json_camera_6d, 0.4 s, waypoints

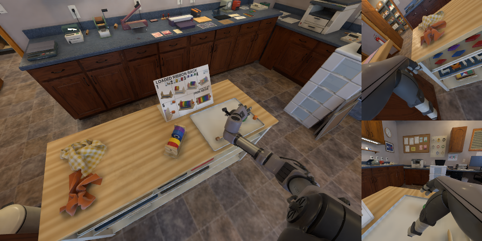R 348 -66 890, -3 -9 100, 86 -51 -2, 92, tips 14 -7 124, 25 99 125, 5 100 125, -20 145 97, -44 122 86. L -426 601 446, 0 61 79, 67 59 -46, 96, tips 15 12 123, 26 -105 124, 5 -106 125, -16 -106 122, -40 -102 103. Base. Head -42 52. Camera 786, 0 -62 -79
{"right": {"position": [0.348, -0.066, 0.890], "rotation": [-0.510, -0.855, -0.091, 0.859, -0.511, -0.018], "gripper": 0.092, "thumb": [0.014, -0.007, 0.124], "index": [0.025, 0.099, 0.125], "middle": [0.005, 0.100, 0.125], "ring": [-0.020, 0.145, 0.097], "little": [-0.044, 0.122, 0.086]}, "left": {"position": [-0.426, 0.601, 0.446], "rotation": [0.743, -0.528, 0.410, 0.669, 0.586, -0.457], "gripper": 0.096, "thumb": [0.015, 0.012, 0.123], "index": [0.026, -0.105, 0.124], "middle": [0.005, -0.106, 0.125], "ring": [-0.016, -0.106, 0.122], "little": [-0.040, -0.102, 0.103]}, "base": [0.000, 0.000, 0.000], "head": [-0.733, 0.908]}

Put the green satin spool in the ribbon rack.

{"right": {"position": [0.420, -0.064, 0.917], "rotation": [-0.188, -0.974, -0.127, 0.981, -0.191, 0.012], "gripper": 0.092, "thumb": [0.015, -0.007, 0.124], "index": [0.025, 0.100, 0.125], "middle": [0.005, 0.100, 0.126], "ring": [-0.020, 0.146, 0.096], "little": [-0.044, 0.122, 0.085]}, "left": {"position": [-0.426, 0.601, 0.446], "rotation": [0.743, -0.528, 0.411, 0.669, 0.586, -0.457], "gripper": 0.096, "thumb": [0.015, 0.012, 0.123], "index": [0.026, -0.105, 0.124], "middle": [0.005, -0.106, 0.125], "ring": [-0.016, -0.106, 0.122], "little": [-0.040, -0.102, 0.103]}, "base": [0.000, 0.000, 0.000], "head": [-0.733, 0.908]}
